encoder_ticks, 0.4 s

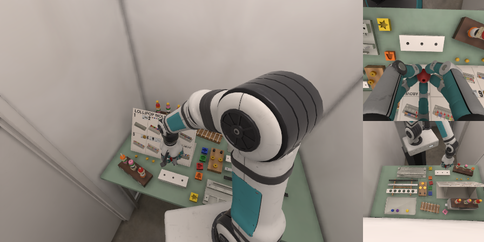R joints -26 10 130 -1 40 14, 414 169 202, 0 -1 -100, 98 21 0, 22, tips 0 -18 147, 18 -6 147, 11 16 146, -12 16 147, -18 -6 146. Torso joints 780. Base. Camera 21 177 878, 69 -10 -72, -14 -99 0
1758,2163,3524,2042,2503,2204,22,0,-18,147,18,-6,147,11,16,146,-12,16,147,-18,-6,146,780,0,0,2048

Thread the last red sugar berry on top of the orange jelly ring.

1658,2269,3369,2048,2550,2294,8,0,-8,141,2,-1,138,2,5,139,-2,3,138,-4,-1,139,780,0,0,2048
